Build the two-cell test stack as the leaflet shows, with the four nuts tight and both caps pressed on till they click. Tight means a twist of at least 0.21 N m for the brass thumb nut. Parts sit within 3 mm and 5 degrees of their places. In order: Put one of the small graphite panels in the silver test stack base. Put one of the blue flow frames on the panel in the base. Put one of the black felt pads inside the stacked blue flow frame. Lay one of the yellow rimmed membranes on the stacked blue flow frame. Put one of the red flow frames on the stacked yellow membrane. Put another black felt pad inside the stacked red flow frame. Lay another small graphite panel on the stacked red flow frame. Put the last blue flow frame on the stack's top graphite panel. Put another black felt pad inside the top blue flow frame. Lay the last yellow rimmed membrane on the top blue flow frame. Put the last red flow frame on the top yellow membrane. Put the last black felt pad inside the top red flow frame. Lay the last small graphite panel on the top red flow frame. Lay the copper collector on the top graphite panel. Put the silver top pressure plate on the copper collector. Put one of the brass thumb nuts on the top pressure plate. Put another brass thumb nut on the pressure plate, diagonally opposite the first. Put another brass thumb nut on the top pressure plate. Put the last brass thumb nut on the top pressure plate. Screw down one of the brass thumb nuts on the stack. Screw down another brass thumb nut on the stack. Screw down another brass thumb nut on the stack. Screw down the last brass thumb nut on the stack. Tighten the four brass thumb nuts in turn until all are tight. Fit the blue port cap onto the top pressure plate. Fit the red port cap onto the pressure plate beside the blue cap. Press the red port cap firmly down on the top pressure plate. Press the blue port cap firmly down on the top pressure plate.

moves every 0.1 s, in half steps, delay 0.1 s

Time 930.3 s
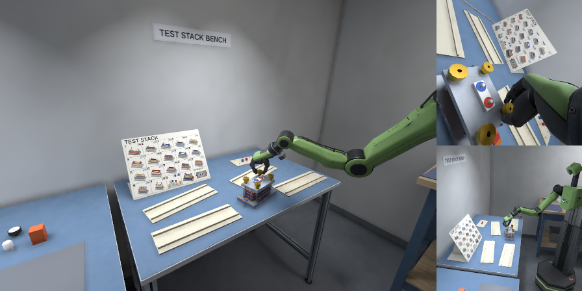C519 R556611474510597524408500539019t515530624i524563625m506565625r490541564e640579426

R497496505485524508500t505538481i497482493m500480491r500500497
R497496507482532510500
R500496508480536513500i498483494r500500497
R502496508481538515500t508539481i498485494r500501497
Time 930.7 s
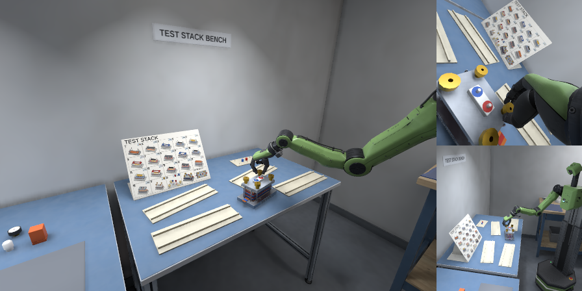C519 R556611474507599511417500555018t512530624i524561624m508565624r490541560e639577428

R504496507481538517500
R504496507482538519500t512539481m497480491r500501498
R506496507484538520500
R506496507484538520500t515539481r500501498
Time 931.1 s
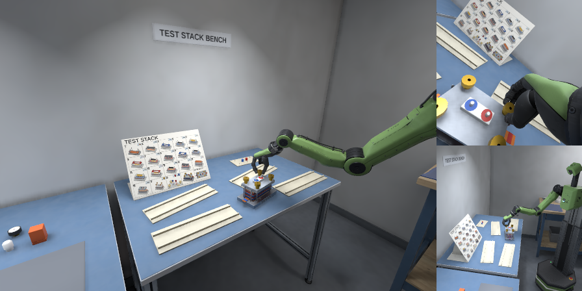C519 R556612474496600497435500576016t507531623i525560624m507565624r490542557e642578428

R506496509485538522500
R508496508485534524500t518538481i495486494r500501499
R508498506489528521500
R505498505492520516500t520538481i496483493
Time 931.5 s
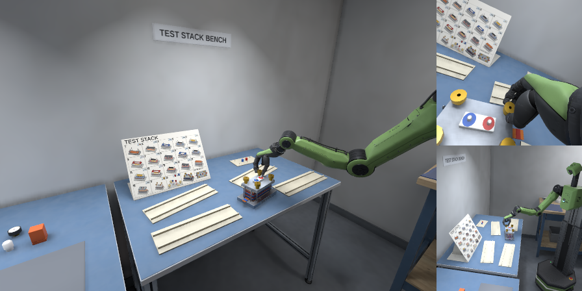C519 R556611474478597490456500590016t506532623i524561625m506564625r490543556e646580428

R505498505496512509500
R503498505499506504500
Rt521538481
R501498504
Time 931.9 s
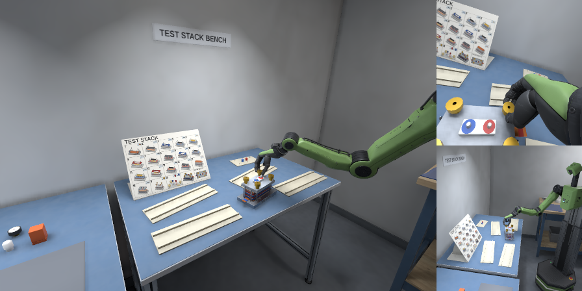C519 R557611474472595489462500592016t507532623i526561625m506564625r490543556e647581428

Rt516530488i496486494m499484493
Rt506511497i498495498m500494498
Rt500499500i500501500m500501500
Rt500498500i500502500m500502500
Rt501497500i500503500m500503500
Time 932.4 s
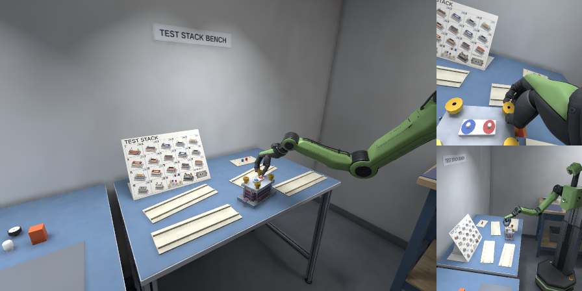C519 R557611474472595489462500592019t506530623i526563625m506565625r490543556e647581428

Rt501497500i500504500m500504500
Rt505491500i500508500m500507500r500498504
Rt507492501i499507501m500504501r500497506
Rt506495501r500497507
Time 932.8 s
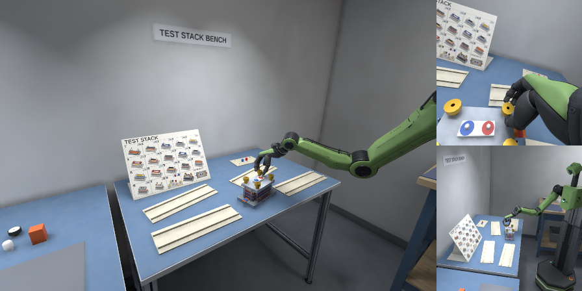C519 R557611475472595489462500593031t509524623i526569625m506571625r490542558e647581429

Rt504500501m501500500r500499506
Ri499500500r500500504
R500498500r500501503
R500492500
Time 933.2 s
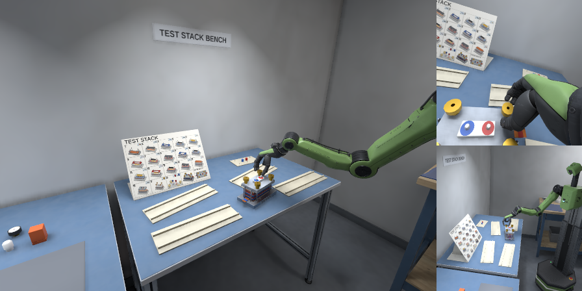C519 R557611475472595489462500593035t514521624i524572626m506572625r490540565e647581429

R500482500
R501474498501496498500
R505472486509482488500
R511474477520464479500
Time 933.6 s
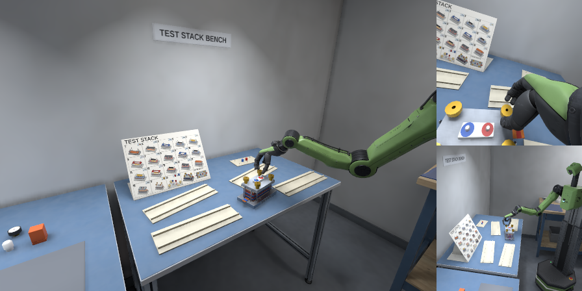C519 R557607474474596490460499592035t514522624i524572626m507572625r490541566e646580429

R515484470525454476500
R519494467527450475500
R519500467527450473500
R519502467527450473500
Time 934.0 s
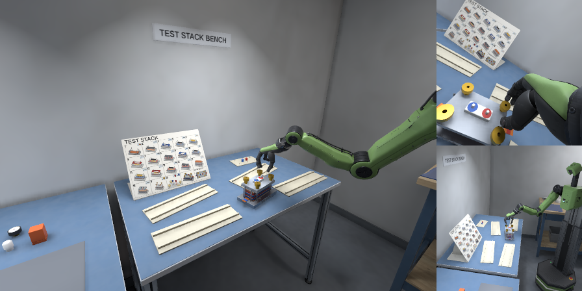C519 R562604469493600503431493572035t514522624i524572626m507572625r490541566e648583426

R517502467525450474500
R517506469525452476500
R515518476518462481500
R508532484510476489500
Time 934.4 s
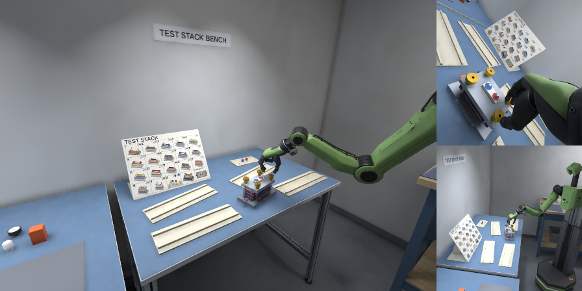C519 R566605463507597522409497541035t514522624i524572626m507572625r490541566e650585422

R504532493503490495500
R500524498
R500514500500500500500
hold
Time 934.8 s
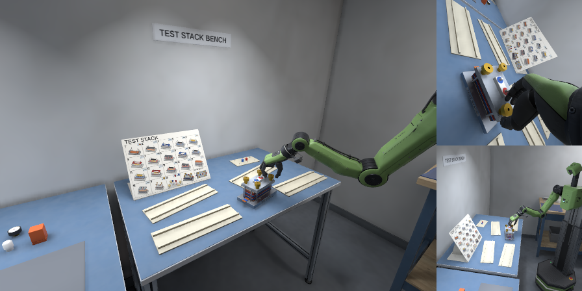C519 R567611462508596525406499535034t514522624i523571625m507572625r490541566e652586421

Ri500502500
hold
Rt501504500i501496500m500497500
R498502499t501512500i501489500m500489500
R498502499500500498500t500512500i501489500m500489500
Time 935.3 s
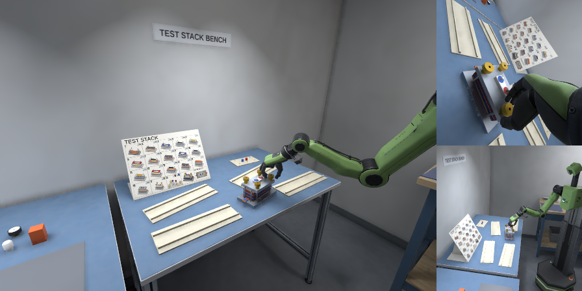C519 R567611462508596525406499535031t515524624i524569625m507570625r490541566e652586421

R498500499t500511500m500489500
Rt501510497i499498499m499499498r500500499
Rt503525490i498492496m499492495r500500497
R500500500498502500500t505538481i497485493m499485491
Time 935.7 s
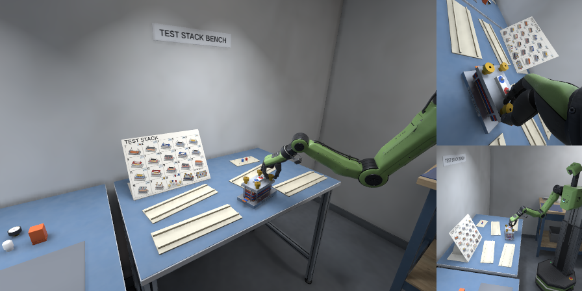C519 R567611462509597525406500534020t515528625i524562625m506564626r490541566e652586421

R498498500494508501500i497484493m499484492r500500497
R497498503493514504500t505538482i497481493m499480491r500500497
R497496505487524507500
R499496506482532510500r500500497
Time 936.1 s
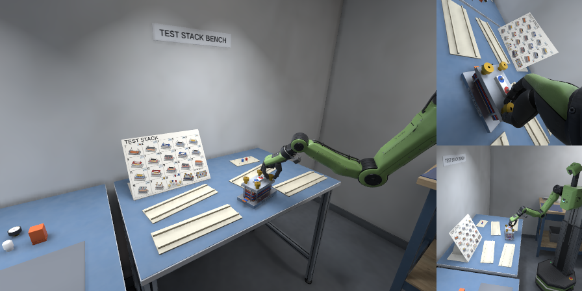C519 R567612461509598519409500541017t514530624i524560624m506564625r490541561e651586421

R500496508480538513500t507538481i497484493r500500497
R502496508481538515500
R504498507481538515500t510539481i496486494r500501497
R504498507483538516500
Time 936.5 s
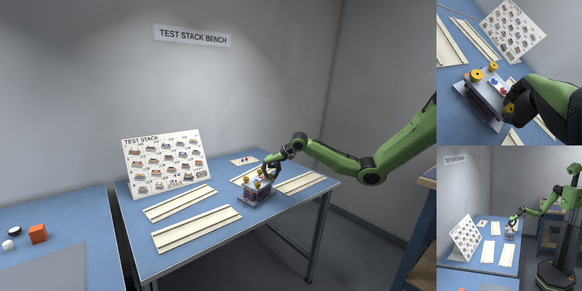C519 R567612462503600503423500564016t509530624i525558624m506565625r490541558e651585423

R506498507484538518500t514539481
R508498508484538520500r500501499
R508498508485536522500
R508498508485534522500t519538481i497486494m499478490r499501499
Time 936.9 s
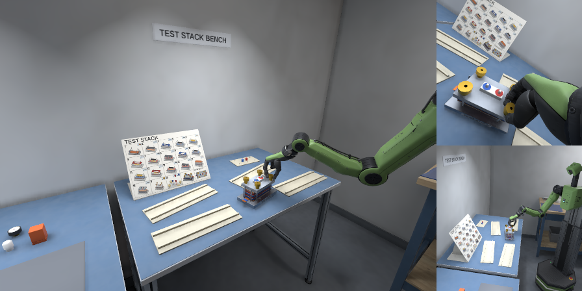C519 R567612462488599492443500582015t506531623i523558624m506565625r490542556e655586423

R510500508488528519500
R508500508491520514500
R508500506496512509500t521537482i497484493
R506498507
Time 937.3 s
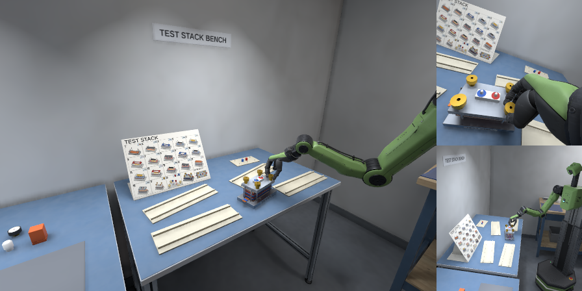C519 R567612462474596488457500590015t506533623i524559625m503565625r489543555e659588423

hold
Rt521537482i495483492
Rt515528489i496487494m502483493
Rt506510497i499495498m501494498
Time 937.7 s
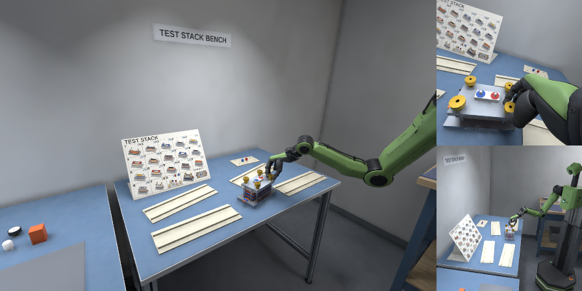C519 R567612462473596487458500591015t508533623i524560625m503565625r489543555e659588423

Rt500499500i501500500m500501500
Rt500498500i500502500m499502500
R503498505500502500500t500497500i500504500m499503500
Rt500497500i500504500m499504500
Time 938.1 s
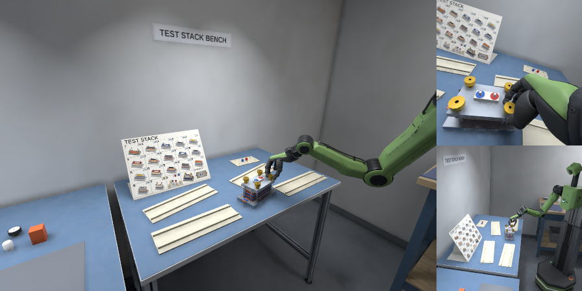C519 R567611462473595487458500591020t507529623i526562625m503567625r489543555e659587423

Rt504491500i499510499m501508500r500498505
Rt506492501i498509500m502504500r501499505
Rt506495501m503501500r501499505
Rt504499501i499502501r501499506
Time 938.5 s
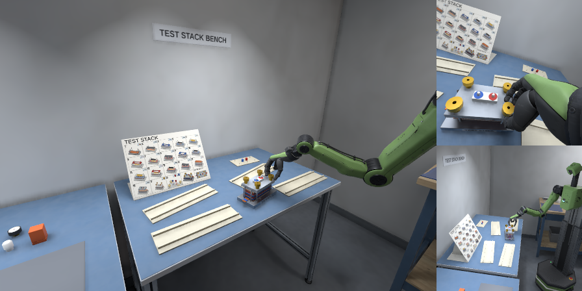C519 R568611463473595487459500591036t511521624i524571625m504573625r490541560e659587423

Rr500499505
R500496500t502501500m501500500r500499504
R500492500
R500484500r500500501
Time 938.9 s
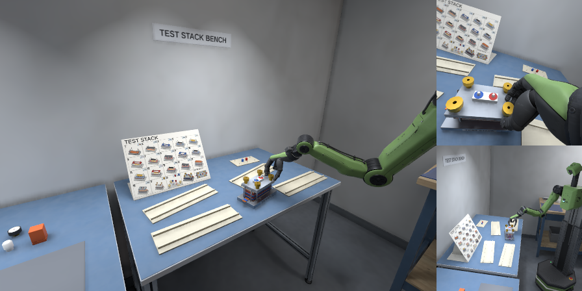C519 R568611463473595488459500591036t514521624i524572626m506572625r490540565e659587423

R498476500503498497500
R487472507511482487500
R477474516522466478500
R470484519527456475500
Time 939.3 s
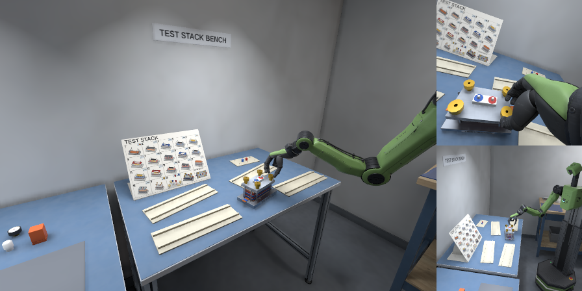C519 R566606464480598491451498587036t515522624i524572626m506572625r490540566e653585425

R470496519529452475500
R472500519529450475500
R472498519529450475500
R472498519529452475500
